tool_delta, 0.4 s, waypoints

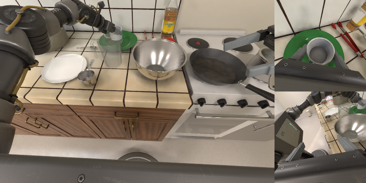R 250 170 229, -89 45 6, 13 13 98, 110. L -142 352 744, 48 64 60, 79 -1 -62, 81. Camera 445, 0 81 59, 100 0 0

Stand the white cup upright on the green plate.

R500499500 L486500515500502502490
